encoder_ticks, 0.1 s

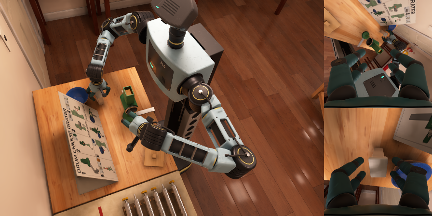R joints 18 51 -45 125 44 -100 52, 342 -223 82, 0 -11 -99, 100 4 0, 60, tips 19 -38 131, 19 38 131, -19 38 131, -19 -38 131. L joints 74 87 -54 130 -45 77 -15, 330 177 401, -5 -68 -73, 52 -64 57, 53, tips 18 34 131, 19 -35 131, -19 -34 131, -19 34 131. Torso joints 840. Base. Camera 548 602 1301, -33 -41 -85, -86 51 8
2249,2627,1531,3468,2547,911,2639,60,19,-38,131,19,38,131,-19,38,131,-19,-38,131,2887,3041,1437,3523,1535,2924,1874,53,18,34,131,19,-35,131,-19,-34,131,-19,34,131,840,0,0,2048

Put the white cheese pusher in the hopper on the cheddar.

2249,2627,1531,3468,2547,911,2639,53,19,-32,131,19,32,131,-19,32,131,-19,-32,131,2886,3040,1436,3522,1534,2925,1874,53,18,34,131,19,-35,131,-19,-35,131,-19,34,131,840,0,0,2048
